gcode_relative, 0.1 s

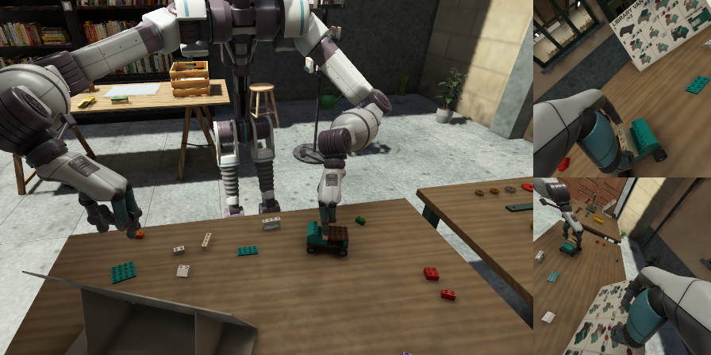R 766 -427 319, 0 0 -100, 52 86 0, 26, tips 22 26 153, 22 90 155, 9 54 92. L 623 116 97, 5 4 -100, -91 40 -3, 37, tips 22 -19 153, 22 -97 155, 9 -56 79. Base. Camera 1313 -267 723, -83 23 -52, 27 96 -1

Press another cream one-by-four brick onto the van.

T1 G91 G1 X0.0 Y0.0 Z0.0 A0.0 B0.0 C0.0 S25.5
T2 G91 G1 X0.0 Y0.0 Z0.0 A0.0 B0.0 C0.0 S21.9
